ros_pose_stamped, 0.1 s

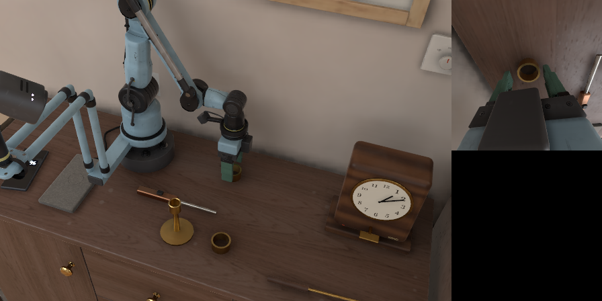R 250 7 29, 0 0 -100, 0 -100 0, 66. Camera 515 -838 946, -23 68 -70, 94 34 2
pose: {position: {x: 0.2500, y: 0.0071, z: 0.0289}, orientation: {x: 1.000, y: 0.000, z: 0.000, w: 0.001}}
gripper: {position: 0.0660}

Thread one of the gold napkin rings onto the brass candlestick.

pose: {position: {x: 0.2500, y: 0.0072, z: 0.0290}, orientation: {x: 1.000, y: 0.000, z: 0.000, w: 0.001}}
gripper: {position: 0.0300}
